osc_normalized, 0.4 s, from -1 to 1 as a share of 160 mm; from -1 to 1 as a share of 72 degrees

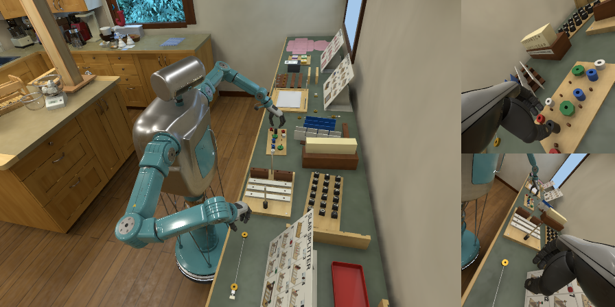R 374 -359 1073, 0 0 -100, 42 91 0, 32, tips 15 23 125, 21 71 126, 4 70 125. L 407 506 938, 0 0 -100, -98 18 0, 31, tips 15 -24 124, 21 -69 125, 4 -70 125. Base. Camera 566 -921 1893, -25 73 -63, 96 25 -9

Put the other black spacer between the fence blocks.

[0.000, 0.000, 0.000, 0.000, 0.000, 0.000, 0.31, 0.000, 0.000, 0.000, 0.000, 0.000, 0.000, 0.000, 0.000, 0.000, -0.005, 0.011, -0.025, 0.000, 0.000, 0.000, 0.35, 0.000, 0.000, 0.000, 0.000, 0.000, 0.000, 0.000, 0.000, 0.000, 0.000, 0.000, 0.000]
